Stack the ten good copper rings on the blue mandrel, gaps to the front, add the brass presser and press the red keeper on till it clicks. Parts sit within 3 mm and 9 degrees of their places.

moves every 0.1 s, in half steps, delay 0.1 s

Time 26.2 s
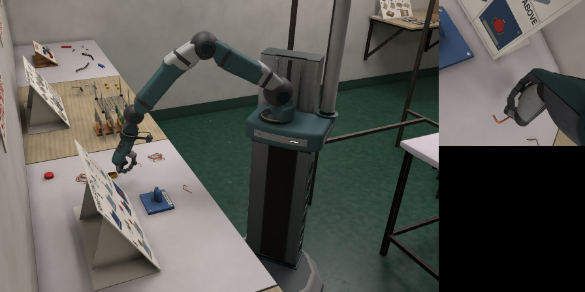C528 R417720604520591537429539442000t518539606i519552608m506545563e488600619

R536504478519428476500
R537504479516430475500
R538504481513428475500
R541502484511428474500
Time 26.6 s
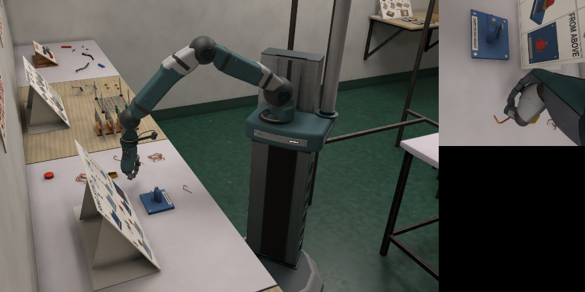C528 R424720601510582556473556422000t518539606i519552608m506545563e488603614

R540502487508428471500
R539500488505430471500
R520502487502432473500
R490504483501438474500
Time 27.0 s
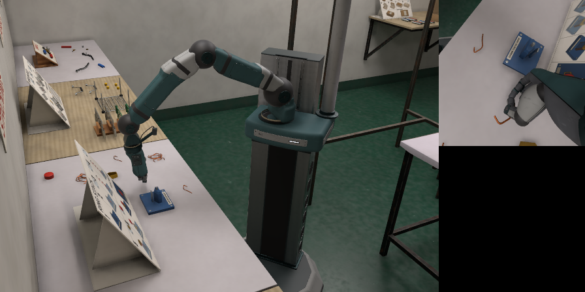C528 R432721598495579562525561425000t518539606i519552608m506545563e488605609

R460512480499456478500
R439516479
R440520483500496497500
R456522488
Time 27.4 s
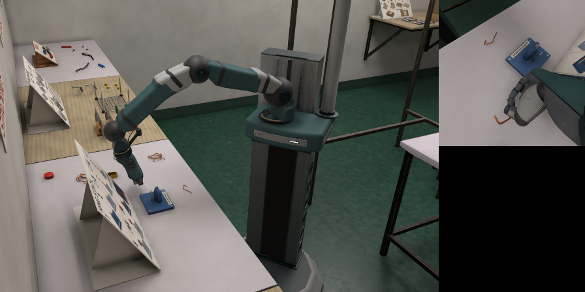C528 R422723594489580559551556434000t518539606i519552608m506545563e483618606

R474520492
hold
hold
hold
